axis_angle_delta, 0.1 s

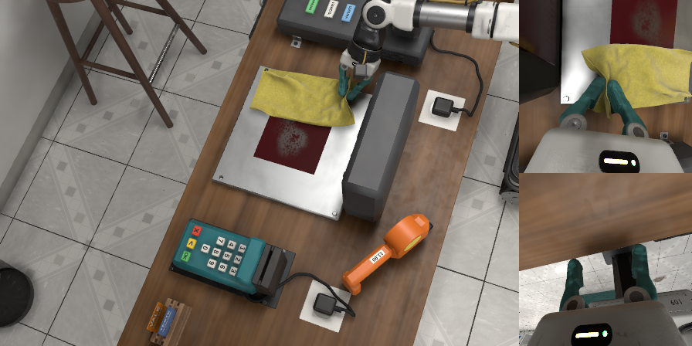R 399 46 58, 1 0 -100, 0 -100 0, 72. L 657 422 52, 17 57 -81, 98 -17 9, 2. Camera 437 1037 1256, 26 -29 -92, -92 -36 -14

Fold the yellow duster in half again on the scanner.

left position: 0.0 0.2 1.7; rotation: -0.21 -0.88 0.43 1.2; gripper: 0.5
